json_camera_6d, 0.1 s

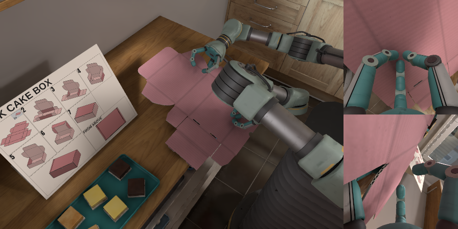R 108 -178 1113, -65 75 -13, -21 -34 -92, 44, tips 0 -31 133, 26 15 133, -26 15 133. L 240 10 1020, -56 21 80, -65 -72 -26, 10, tips 0 13 146, 11 -6 147, -12 -8 147. Base. Camera 1686, 1 -62 -78
{"right": {"position": [0.108, -0.178, 1.113], "rotation": [0.728, 0.571, -0.378, -0.206, -0.344, -0.916], "gripper": 0.044, "thumb": [0.000, -0.031, 0.133], "index": [0.026, 0.015, 0.133], "middle": [-0.026, 0.015, 0.133]}, "left": {"position": [0.240, 0.010, 1.020], "rotation": [-0.518, 0.666, -0.537, -0.648, -0.715, -0.262], "gripper": 0.010, "thumb": [0.000, 0.013, 0.146], "index": [0.011, -0.006, 0.147], "middle": [-0.012, -0.008, 0.147]}, "base": [0.000, 0.000, 0.000]}

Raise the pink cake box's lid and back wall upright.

{"right": {"position": [0.108, -0.178, 1.113], "rotation": [0.728, 0.571, -0.378, -0.206, -0.343, -0.916], "gripper": 0.044, "thumb": [0.000, -0.030, 0.132], "index": [0.026, 0.015, 0.133], "middle": [-0.026, 0.015, 0.133]}, "left": {"position": [0.229, -0.004, 1.018], "rotation": [-0.510, 0.669, -0.540, -0.652, -0.711, -0.264], "gripper": 0.010, "thumb": [0.000, 0.013, 0.146], "index": [0.012, -0.007, 0.147], "middle": [-0.011, -0.007, 0.147]}, "base": [0.000, 0.000, 0.000]}
